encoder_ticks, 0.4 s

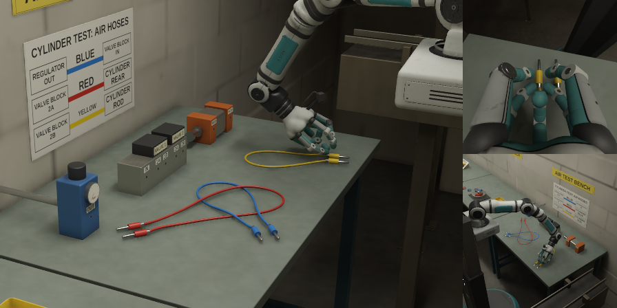R joints 26 86 61 152 -77 125, 419 -303 32, -75 -15 -65, 40 68 -62, 26, tips 0 -28 146, 27 -9 147, 8 12 146, 12 -17 94, -13 -4 146. Torso joints 912. Base. Camera -55 1714 826, 33 -87 -37, -93 -37 3
2344,3025,2747,3776,1168,3467,26,0,-28,146,27,-9,147,8,12,146,12,-17,94,-13,-4,146,912,0,0,2048

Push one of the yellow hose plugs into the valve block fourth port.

2345,3049,2727,3773,1170,3468,26,0,-28,146,27,-9,147,8,11,146,12,-17,93,-13,-4,146,912,0,0,2048
